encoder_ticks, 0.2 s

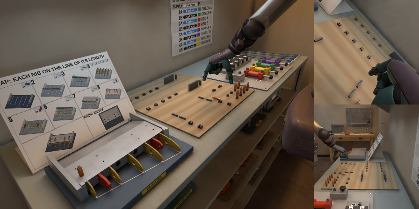R joints 69 39 42 115 19 11 -72, 475 -173 121, 0 0 -100, 97 25 0, 69, tips 15 -10 123, 15 104 124, 6 44 75, -10 41 66, -21 39 59. Torso joints 767. Base. Camera 76 590 444, 63 -62 -46, -72 -69 -7
2837,2497,2529,3356,2270,2171,1223,69,15,-10,123,15,104,124,6,44,75,-10,41,66,-21,39,59,767,0,0,2048

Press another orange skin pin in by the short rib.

2824,2518,2510,3305,2240,2259,1207,63,15,-7,124,15,100,125,6,43,74,-10,40,66,-21,39,59,767,0,0,2048
